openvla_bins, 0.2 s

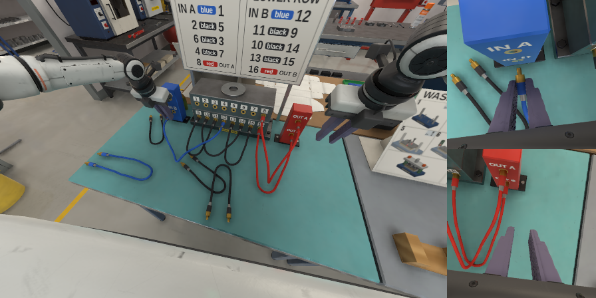R 297 -35 429, 8 37 92, 96 22 -17, 25. L -250 -149 677, 9 35 93, 96 22 -17, 15. Base. Head 10 52. Camera 1364, 0 -62 -79

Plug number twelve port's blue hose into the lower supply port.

128 128 128 128 128 128 50 129 127 129 128 128 128 0 128 128 128 128 128
